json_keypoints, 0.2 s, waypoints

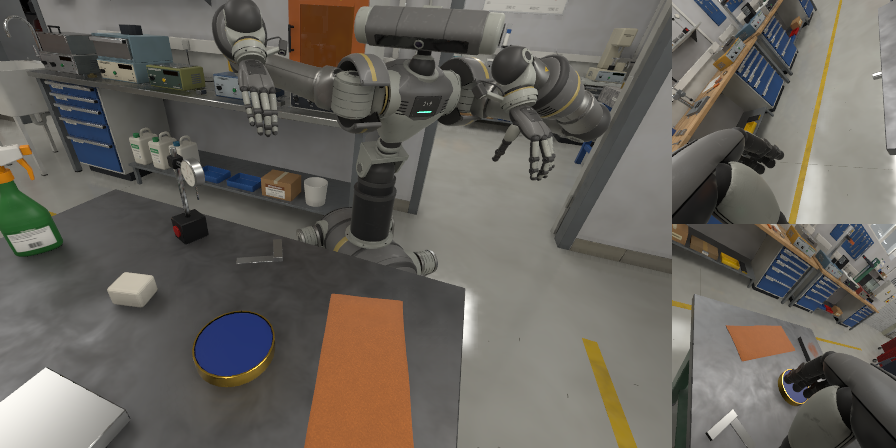R 302 -460 274, -1 0 -100, 100 0 -1, 81, tips 13 -10 103, 18 89 104, 3 90 105, -11 90 102, -24 88 86. L 543 -1 226, 0 0 -100, -100 0 0, 81, tips 13 10 103, 18 -89 104, 3 -90 105, -11 -90 102, -24 -88 86. Camera 953 -603 453, -76 37 -53, 40 91 6
{"right": {"points": [302.4, -460.2, 393.9, 251.4, -460.4, 274.2, 352.0, -460.3, 273.6], "thumb": [12.5, -10.4, 103.3], "index": [17.8, 89.0, 104.3], "middle": [3.3, 89.6, 105.3], "ring": [-10.6, 89.9, 102.2], "little": [-23.7, 87.9, 85.8]}, "left": {"points": [543.2, -0.4, 345.8, 492.5, -0.9, 226.0, 593.1, -0.8, 225.6], "thumb": [12.6, 10.3, 103.3], "index": [17.7, -89.0, 104.3], "middle": [3.4, -89.5, 105.2], "ring": [-10.5, -90.1, 102.1], "little": [-23.6, -87.9, 85.7]}}

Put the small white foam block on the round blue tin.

{"right": {"points": [300.4, -459.9, 395.2, 250.2, -460.2, 275.2, 350.8, -460.2, 275.2]}, "left": {"points": [541.9, -0.4, 347.9, 491.9, -0.7, 227.8, 592.5, -0.7, 228.1]}}
